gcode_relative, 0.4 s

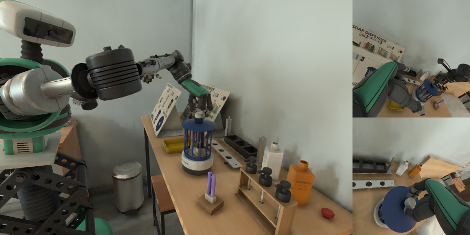R 585 -257 238, 0 0 -100, 61 -79 -1, 25, tips 16 27 125, 24 66 125, 6 67 125, -10 40 65, -21 39 59. L 488 52 351, 5 -93 -36, -100 -5 -1, 72, tips 15 12 123, 15 -106 124, 6 -44 74, -10 -40 67, -21 -39 60. Camera 211 -812 442, 42 85 -31, 90 -44 0

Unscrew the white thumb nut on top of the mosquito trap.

T1 G91 G1 X0.1 Y0.0 Z-1.2 A0.4 B-0.2 C48.8 S7.8
T1 M100 (thumb) -0.5 8.1 -2.5
T1 M100 (index) -1.2 -4.2 -1.0
T1 M100 (middle) -0.1 -3.3 -0.3
T1 M100 (ring) 0.0 0.0 -2.7
T1 M100 (little) 1.4 -0.7 -3.6
T2 G91 G1 X0.1 Y0.1 Z0.0 A0.0 B0.0 C0.0 S71.7
